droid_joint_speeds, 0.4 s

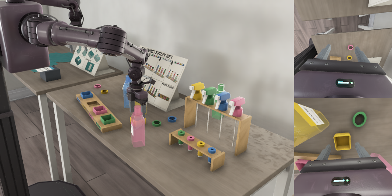R joints 88 63 -112 100 -66 -5 -54, 437 -334 62, 0 0 -100, 0 -100 0, 80. L joints 123 59 -126 100 -80 14 27, 477 345 237, 0 0 -100, 98 -17 0, 80. Torso joints 779. Base. Camera -292 -1340 679, 57 72 -40, 79 -62 0

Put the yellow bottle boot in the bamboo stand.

[-0.06, -0.05, -0.01, -0.07, 0.06, -0.01, -0.01, 0.27, 0.00, 0.00, 0.00, 0.00, 0.00, 0.00, 0.00, 0.27, 0.000, 0.000, 0.000, 0.000]
